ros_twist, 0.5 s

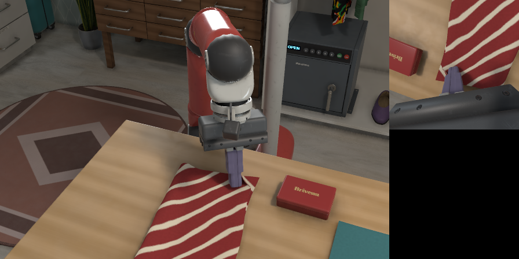R 485 229 899, 22 14 -97, 54 -84 0, 0. Camera 1106 435 1520, -72 -33 -61, -39 92 -3

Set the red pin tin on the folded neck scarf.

twist: {linear: {x: -0.061, y: 0.051, z: 0.025}, angular: {x: 0.00, y: 0.00, z: 0.00}}
gripper: {position: 0.000}
